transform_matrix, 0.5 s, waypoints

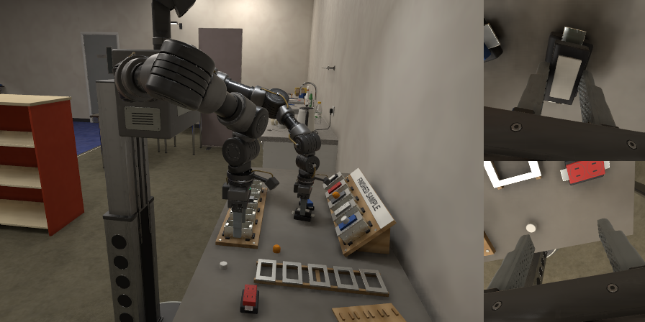R 387 -364 207, 0 0 -100, 2 -100 0, 70. L 581 131 40, 0 0 -100, -17 -99 0, 33. Base. Camera 500 -1132 619, -14 95 -29, 99 15 2
right matrix: 1.000 0.020 0.002 0.387 0.020 -1.000 0.004 -0.364 0.002 -0.004 -1.000 0.207; gripper: 0.070
left matrix: 0.986 -0.166 0.001 0.581 -0.166 -0.986 0.002 0.131 0.001 -0.002 -1.000 0.040; gripper: 0.033
base: 0.000 0.000 0.000

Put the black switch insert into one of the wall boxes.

right matrix: 1.000 0.010 0.009 0.387 0.010 -1.000 -0.002 -0.363 0.009 0.002 -1.000 0.206
left matrix: 0.987 -0.163 0.003 0.570 -0.163 -0.987 0.002 0.139 0.003 -0.002 -1.000 0.070; gripper: 0.021
base: 0.001 0.000 0.000
